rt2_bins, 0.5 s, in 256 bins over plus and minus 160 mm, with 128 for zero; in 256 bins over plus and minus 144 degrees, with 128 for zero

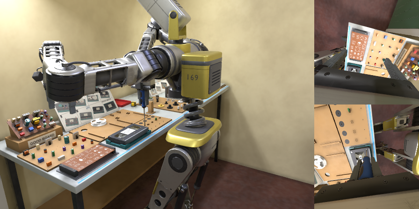R 240 -21 969, 0 0 -100, -100 -5 0, 25. L 324 375 1041, 0 0 -100, 100 0 0, 110. Base. Camera -421 881 1304, 52 -80 -30, -84 -54 -2

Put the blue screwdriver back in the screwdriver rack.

0 131 122 150 128 128 120 254 128 128 128 128 128 128 0 128 128 128
